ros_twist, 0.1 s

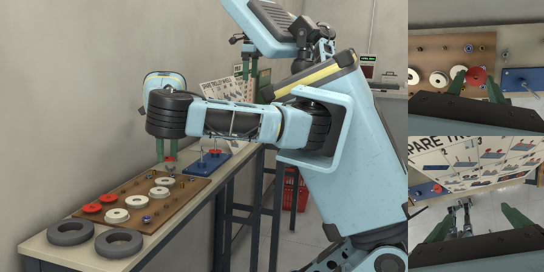R 365 -300 285, 0 0 -100, 0 -100 0, 110. L 480 177 73, 1 0 -100, -27 -96 0, 47. Base. Camera -41 1190 421, 36 -90 -24, -93 -38 2

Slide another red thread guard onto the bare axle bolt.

right_twist: {linear: {x: 0.000, y: 0.000, z: 0.000}, angular: {x: 0.00, y: 0.00, z: 0.00}}
right_gripper: {position: 0.110}
left_twist: {linear: {x: -0.074, y: -0.200, z: 0.043}, angular: {x: 0.00, y: 0.04, z: -0.28}}
left_gripper: {position: 0.037}
cmd_vel: {linear: {x: 0.000, y: 0.000}, angular: {z: 0.00}}
